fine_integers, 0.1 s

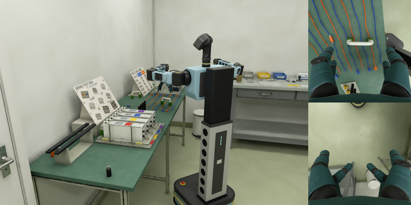R 489 -493 168, -6 6 -100, 74 68 0, 112, tips 19 -74 128, 19 73 128, -19 25 130, -19 -25 130. L 550 69 155, 4 -7 -100, -85 -53 0, 112, tips 19 66 131, 19 -66 131, -19 -66 131, -19 66 131. Base. Camera -1383 1162 725, 85 -43 -30, -45 -89 -1
48893,-49345,16836,-12305,-27985,-512,11170,1903,-7386,12798,1857,7328,12784,-1857,2526,13019,-1857,-2549,13049,55040,6881,15455,27115,-15006,1067,11170,1868,6591,13102,1857,-6585,13109,-1857,-6600,13126,-1857,6630,13105,0,0,0

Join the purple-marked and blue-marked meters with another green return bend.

48900,-49367,16819,-12307,-27984,-504,11170,1900,-7303,12804,1857,7277,12763,-1857,2495,13013,-1857,-2549,13000,54981,6727,9192,27112,-15014,1116,11170,1867,6587,13105,1857,-6568,13127,-1857,-6591,13132,-1857,6622,13111,1,-11,-3
